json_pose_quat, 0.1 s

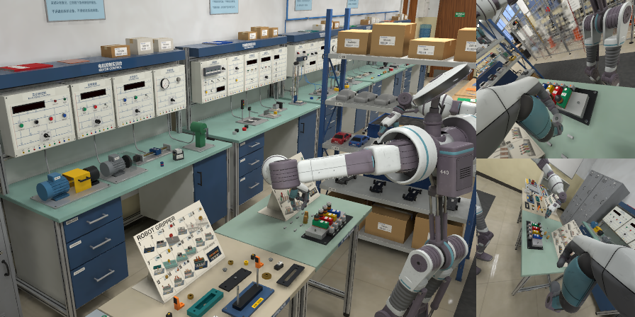R 597 -401 383, 0 0 -100, 17 99 0, 22, tips 24 29 133, 25 88 135, 9 54 92. L 525 306 152, 1 1 -100, 27 96 1, 8, tips 21 -38 153, 24 -77 155, 9 -55 79. Base. Camera -1104 1653 1169, 81 -49 -34, -52 -86 0
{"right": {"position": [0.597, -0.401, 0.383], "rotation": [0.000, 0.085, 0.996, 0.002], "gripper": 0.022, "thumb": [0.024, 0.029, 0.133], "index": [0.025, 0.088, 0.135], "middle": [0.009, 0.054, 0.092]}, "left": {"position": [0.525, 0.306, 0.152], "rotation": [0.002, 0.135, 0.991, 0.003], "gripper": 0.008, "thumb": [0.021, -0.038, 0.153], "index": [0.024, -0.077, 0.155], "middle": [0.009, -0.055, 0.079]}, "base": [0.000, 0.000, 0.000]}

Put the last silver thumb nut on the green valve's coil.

{"right": {"position": [0.598, -0.401, 0.384], "rotation": [0.001, 0.085, 0.996, 0.002], "thumb": [0.025, 0.029, 0.133]}, "left": {"position": [0.508, 0.252, 0.151], "rotation": [0.000, 0.165, 0.986, -0.001], "gripper": 0.000, "thumb": [0.023, -0.056, 0.147], "index": [0.026, -0.061, 0.149]}}
